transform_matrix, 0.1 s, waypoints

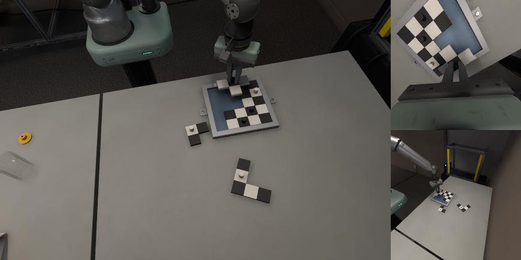R 398 378 909, 6 -3 -100, -51 -86 0, 12. Camera 857 225 1447, -49 2 -87, 17 98 -8
matrix: 0.858 -0.510 0.062 0.398 -0.509 -0.860 -0.033 0.378 0.070 -0.003 -0.998 0.909; gripper: 0.012

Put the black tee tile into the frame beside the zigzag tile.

matrix: 0.854 -0.517 0.060 0.397 -0.516 -0.856 -0.035 0.376 0.070 -0.001 -0.998 0.896; gripper: 0.000
